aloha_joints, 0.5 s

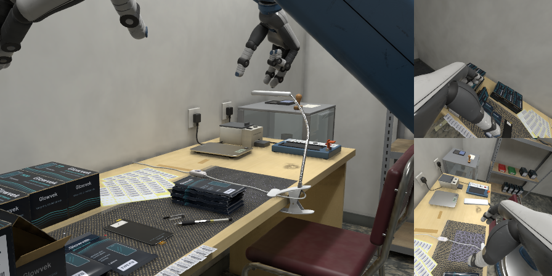R joints 2 124 -15 134 -84 84 15, 420 -585 340, 34 -15 -93, -84 -49 -23, 112, tips 22 -1 177, 34 130 178, 8 134 178, -15 57 94, -30 55 85. L joints 51 18 -23 94 56 -75 56, 860 19 431, -4 -80 -60, -100 1 5, 136, tips 21 15 175, 30 -148 177, 6 -149 178, -18 -150 173, -40 -147 146. Torso joints 405. Camera 798 593 404, -19 -96 -20, -98 19 0
[0.899, 0.322, -0.402, 1.632, 0.981, -1.301, 0.973, 1.00, 0.021, 0.015, 0.175, 0.030, -0.148, 0.177, 0.006, -0.149, 0.178, -0.018, -0.150, 0.173, -0.040, -0.147, 0.146, 0.035, 2.169, -0.263, 2.340, -1.465, 1.471, 0.258, 0.82, 0.022, -0.001, 0.177, 0.034, 0.130, 0.178, 0.008, 0.134, 0.178, -0.015, 0.057, 0.094, -0.030, 0.055, 0.085, 0.405]

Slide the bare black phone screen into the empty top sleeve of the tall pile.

[0.900, 0.322, -0.402, 1.630, 0.982, -1.302, 0.973, 1.00, 0.021, 0.015, 0.175, 0.030, -0.148, 0.177, 0.006, -0.149, 0.178, -0.018, -0.150, 0.173, -0.040, -0.147, 0.146, 0.297, 2.012, -0.520, 2.103, -1.052, 1.266, 0.363, 0.63, 0.022, 0.012, 0.177, 0.034, 0.118, 0.178, 0.008, 0.120, 0.178, -0.015, 0.057, 0.094, -0.030, 0.055, 0.085, 0.404]
